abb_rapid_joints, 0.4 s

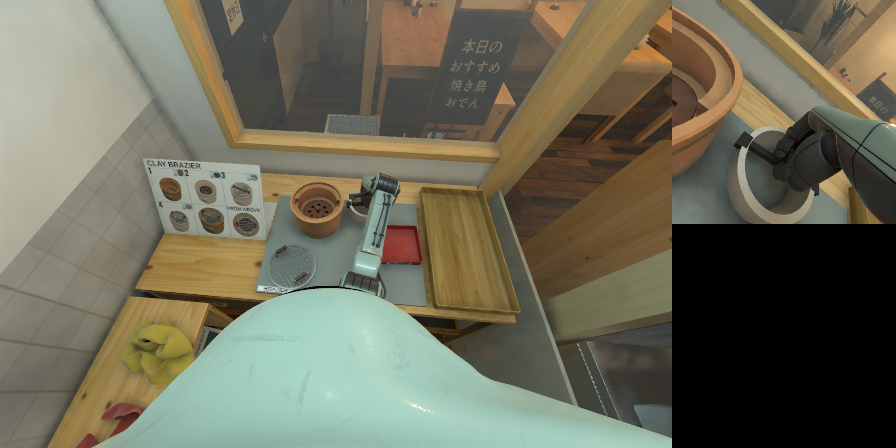R joints 22 26 74 12 -65 -20, 721 -197 69, 0 0 -100, 100 -7 0, 4, tips 20 43 148, 31 65 150, 9 66 149, -14 51 67. Torso joints 709. Camera 101 -8 876, 54 -6 -84, -10 -99 0
MoveAbsJ [22.0,26.4,73.8,12.1,-65.1,-19.7], vmax, fine, tool0;
g_MoveTo 4.2;
Set_thumb [19.7,42.6,148.1];
Set_index [31.1,65.4,150.2];
Set_middle [8.6,66.4,149.2];
Set_ring [-13.5,51.3,67.0];
Set_torso [708.7];

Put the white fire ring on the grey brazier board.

MoveAbsJ [21.9,26.2,73.6,12.0,-64.4,-19.7], vmax, fine, tool0;
g_MoveTo 0.0;
Set_thumb [22.2,64.3,140.3];
Set_index [27.9,52.4,145.2];
Set_middle [7.6,56.8,145.1];
Set_ring [-13.5,50.4,67.6];
